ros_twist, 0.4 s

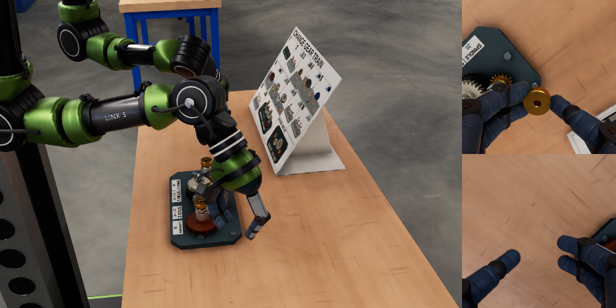R 391 -340 162, 0 0 -100, -72 69 0, 38, tips 0 -28 145, 12 27 146, -12 27 146. L 379 66 118, -1 -1 -100, 69 73 -1, 19, tips 0 18 145, 12 -18 146, -12 -17 146. Base. Camera 327 -951 698, 8 84 -53, 99 -10 -2

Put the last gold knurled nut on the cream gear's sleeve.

right_twist: {linear: {x: 0.000, y: 0.000, z: 0.000}, angular: {x: 0.00, y: 0.00, z: 0.00}}
right_gripper: {position: 0.038}
right_thumb: {thumb_x: 0.000, thumb_y: 0.000, thumb_z: 0.000}
right_index: {index_x: 0.000, index_y: 0.000, index_z: 0.000}
right_middle: {middle_x: 0.000, middle_y: 0.000, middle_z: 0.000}
left_twist: {linear: {x: -0.047, y: -0.108, z: 0.001}, angular: {x: 0.00, y: 0.00, z: -0.14}}
left_gripper: {position: 0.004}
left_thumb: {thumb_x: 0.000, thumb_y: 0.000, thumb_z: 0.000}
left_index: {index_x: 0.000, index_y: 0.004, index_z: -0.001}
left_middle: {middle_x: 0.000, middle_y: 0.000, middle_z: 0.000}
cmd_vel: {linear: {x: 0.000, y: 0.000}, angular: {z: 0.000}}
